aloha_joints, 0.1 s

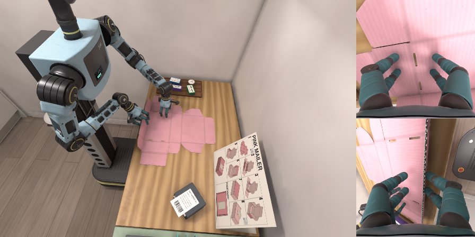R joints -15 13 -59 116 -33 -82 -121, 284 -14 73, 52 -1 -86, -86 0 -52, 33, tips 19 -23 131, 19 26 132, -19 26 132, -19 -23 131. L joints 19 24 -48 91 30 -87 123, 402 131 17, 0 0 -100, -17 -99 0, 64, tips 19 40 131, 19 -40 131, -19 -40 131, -19 40 131. Torso joints 828. Base. Camera 481 -644 950, 1 61 -79, 100 6 6
[0.333, 0.419, -0.834, 1.583, 0.529, -1.514, 2.150, 0.58, 0.019, 0.040, 0.131, 0.019, -0.040, 0.131, -0.019, -0.040, 0.131, -0.019, 0.040, 0.131, -0.259, 0.226, -1.024, 2.033, -0.571, -1.425, -2.112, 0.29, 0.019, -0.023, 0.131, 0.019, 0.026, 0.132, -0.019, 0.026, 0.132, -0.019, -0.023, 0.131, 0.828, 0.000, 0.000, 0.000]

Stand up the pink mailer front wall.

[0.332, 0.413, -0.842, 1.560, 0.524, -1.498, 2.140, 0.59, 0.019, 0.042, 0.132, 0.019, -0.041, 0.131, -0.019, -0.040, 0.131, -0.019, 0.043, 0.132, -0.192, 0.200, -0.979, 1.989, -0.527, -1.399, -2.145, 0.15, 0.019, -0.023, 0.131, 0.019, 0.019, 0.130, -0.019, 0.017, 0.130, -0.019, -0.023, 0.131, 0.827, 0.000, 0.000, 0.000]
